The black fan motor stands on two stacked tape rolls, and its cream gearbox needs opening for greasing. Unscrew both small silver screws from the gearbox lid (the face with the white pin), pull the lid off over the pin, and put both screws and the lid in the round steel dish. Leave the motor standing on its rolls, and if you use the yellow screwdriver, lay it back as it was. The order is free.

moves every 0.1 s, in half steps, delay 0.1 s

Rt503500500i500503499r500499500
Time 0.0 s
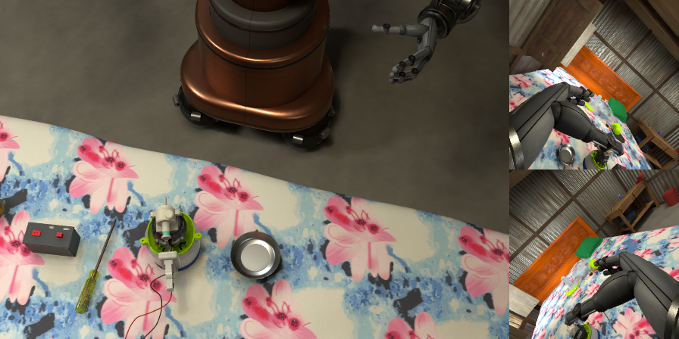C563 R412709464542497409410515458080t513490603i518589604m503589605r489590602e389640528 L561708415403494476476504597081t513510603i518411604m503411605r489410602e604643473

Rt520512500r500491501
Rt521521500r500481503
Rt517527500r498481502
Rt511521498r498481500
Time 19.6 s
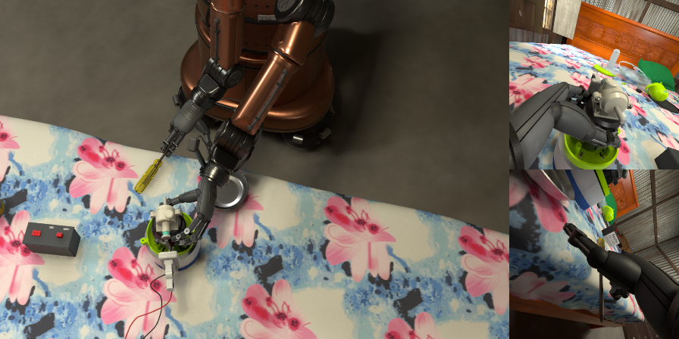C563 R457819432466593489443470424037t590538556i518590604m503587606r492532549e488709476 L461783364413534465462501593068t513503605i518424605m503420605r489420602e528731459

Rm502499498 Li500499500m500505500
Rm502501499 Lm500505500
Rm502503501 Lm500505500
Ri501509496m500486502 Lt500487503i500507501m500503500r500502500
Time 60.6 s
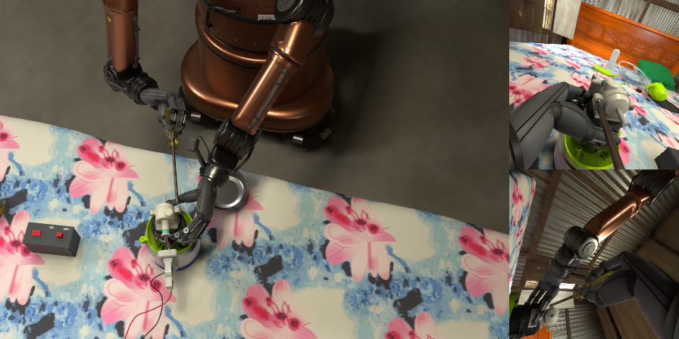C563 R461774412521513403581442509010t514527604i517547604m504553605r489544601e441710477 L461783364413534465463501593056t513497606i518429605m503428605r489424602e528731459

R502500496
R501500490r501497498
R501500492
R501498494
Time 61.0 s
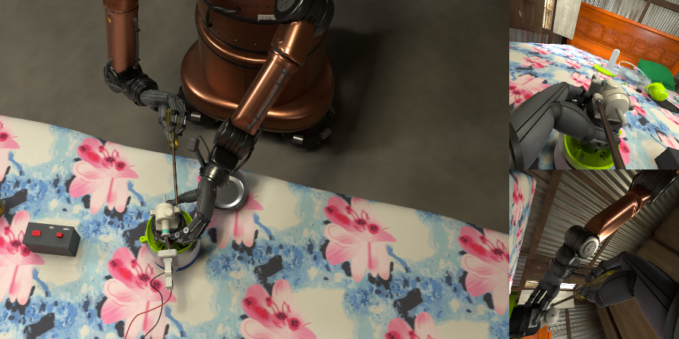C563 R461774411521513403581442509010t514527604i518547604m504553605r490545601e441710477 L461783364413534464462501593055t513496606i518429605m503428605r489424602e528731459

hold
R500498496
hold
hold
R502498496
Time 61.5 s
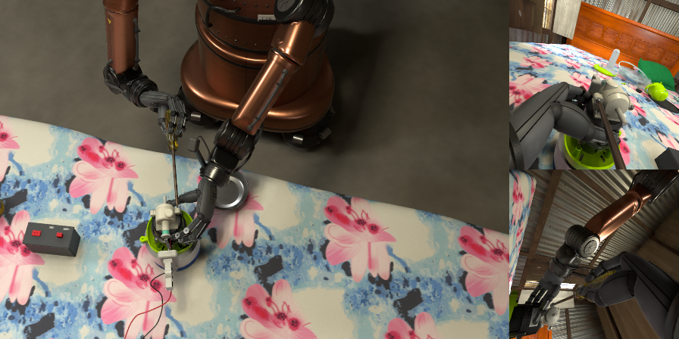C563 R461774411521513403581442509010t514527604i518547604m504553605r490545601e441711477 L461783364413534465463501593055t513496606i518428605m503428605r489424602e528731459

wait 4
R501500494499500508500
R501502494496500524500
R504502496495500535500
R500500496495498539500
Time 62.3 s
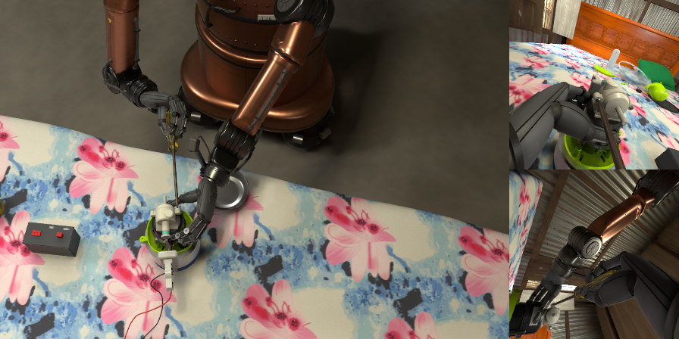C563 R461774410520513403585449510010t514527604i518547604m504553605r490544600e442709477 L461783364413534465463501593056t513496606i518428605m503428605r489424602e528731459

R499498494495498539500
R499500494495498539500
R497500494495498539500
R497498494495498539500
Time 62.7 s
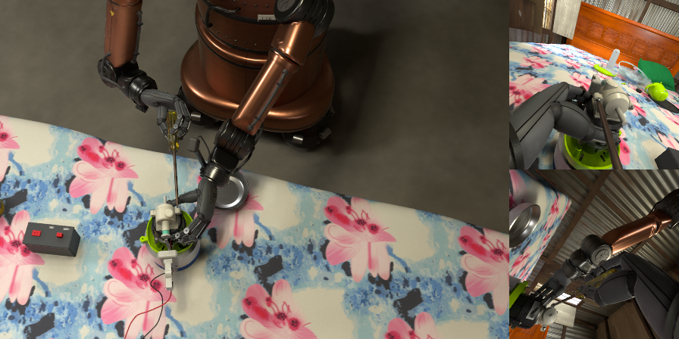C563 R461775410517515403596476513008t516529604i518548604m504552604r490542599e447703475 L461783364413534465463501593056t513496606i518428605m503428605r489424602e528731459

R499498494495498539500t492510496i499496498r500501500 Lt501459492m501513497r502507500
R498498496495498539500
R500500496495500539500t492511496i500495499m500491497r500499500
R499500494495500539500t499512495m500495499r500502501
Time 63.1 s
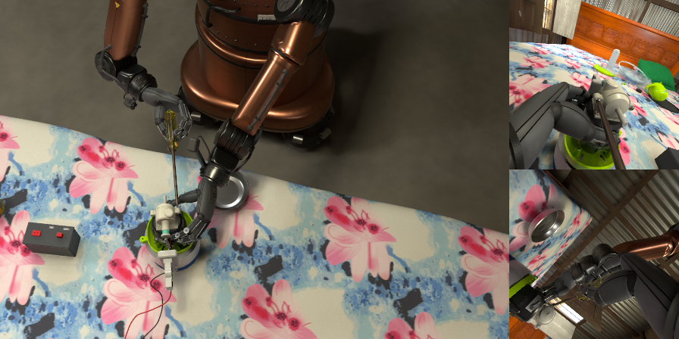C563 R460775409514516402599504515004t516530603i517545603m504550604r490545600e452697475 L461783364413534465463501593056t513496606i518429605m504428605r490424602e528731459

R498498496497498530500m500498501r500499500
Rt502509497i500497499m500499501r500500501
R498498500500500504500
Ri499495498m500498499
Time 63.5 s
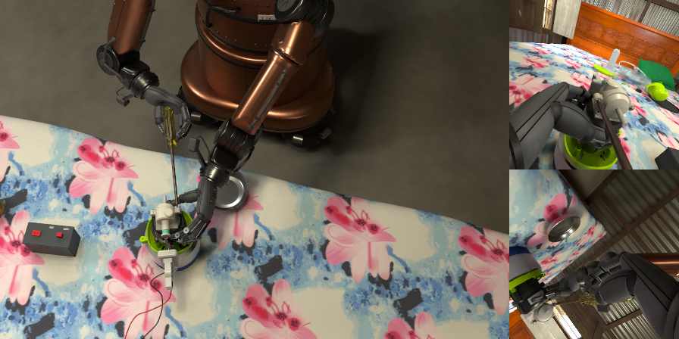C563 R460775409512516402596525516000t513537601i518545604m504546604r490546601e457693475 L461783364413534465463501593056t513496606i518429605m504428605r490424602e528731459

Rt501508497m500498499r500498499
R502500500
R502500498i500494498
Rm500498500
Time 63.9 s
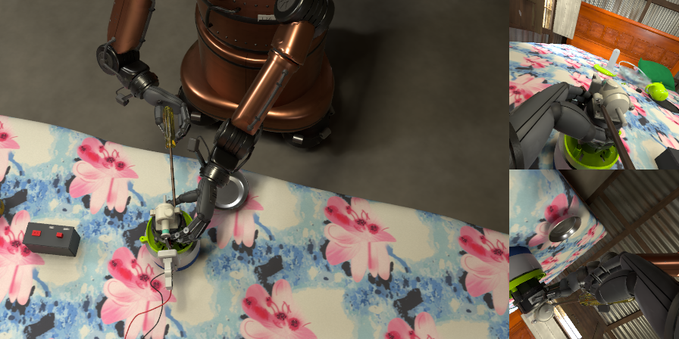C563 R460775408512516402596525516000t513538601i517545604m504545603r490546601e458693475 L461783364413534465463501593056t513496606i518429605m504428605r490424602e528731459

R500498498
R500498496
R500498496i499493498m500498499
R502498496t502508497
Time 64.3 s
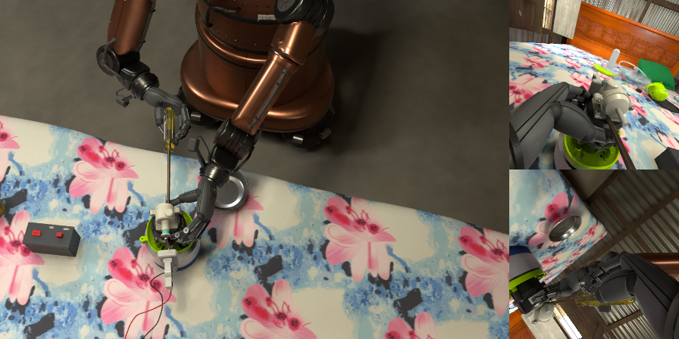C563 R460775408512516402596525516000t513538601i518545604m504544604r490545601e458693475 L461783364413534465463501593056t513496606i518429605m504428605r490424602e528731459

R502498496
R500500496i500493497
R500500498t502509497m500498500
Lt503458491r500507500
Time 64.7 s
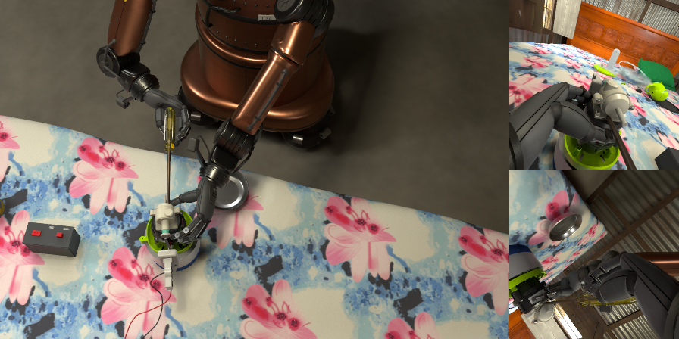C563 R460775407512516402596525516000t513538602i517545605m504544604r490545601e458694475 L461783364413534465463501593056t513496606i518429605m504428605r490424602e528731459

Rm500497499
Rt502509496i499492497
R500496500501500506500
R496498500499496516500
